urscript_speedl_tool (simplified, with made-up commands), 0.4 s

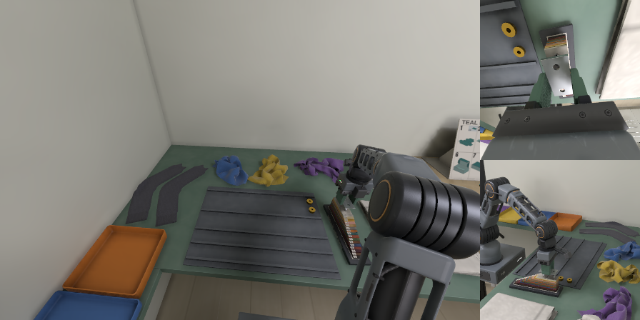R 392 511 449, 0 100 0, 100 0 -1, 35. Base. Camera 628, 0 60 80, 100 0 0

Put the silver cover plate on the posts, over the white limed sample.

speedl(in_tool([0.003, 0.000, 0.019, 0.00, 0.00, 0.00]), a=5)
rq_move(178)
set_base([0.000, 0.000, 0.000])
